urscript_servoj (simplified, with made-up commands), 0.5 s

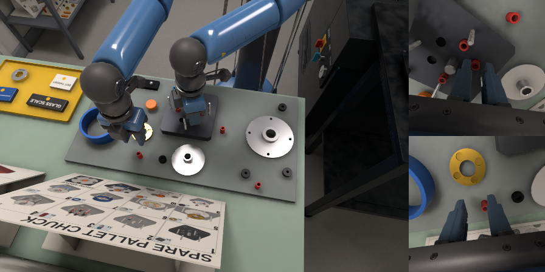R joints 1 33 57 0 -89 -6, 624 -230 75, 0 0 -100, -9 100 0, 32. L joints -36 31 58 0 -89 -24, 512 -102 67, 0 0 -100, 87 49 0, 20. Torso joints 811. Base. Camera 853 40 659, -44 -14 -89, -29 96 -1
right: servoj([0.0243, 0.5701, 0.9884, -0.0042, -1.5574, -0.1099])
right: rq_move(168)
left: servoj([-0.6328, 0.5430, 1.0089, 0.0020, -1.5489, -0.4233])
left: rq_move(201)
set_torso([0.811])
set_base([0.000, 0.000, 0.0000])

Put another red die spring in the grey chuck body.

right: servoj([0.0121, 0.6302, 0.8582, -0.0041, -1.4875, -0.0971])
left: servoj([-0.4631, 0.5349, 1.0367, -0.0006, -1.5678, -0.8787])
left: rq_move(163)
set_base([0.000, 0.000, 0.0001])
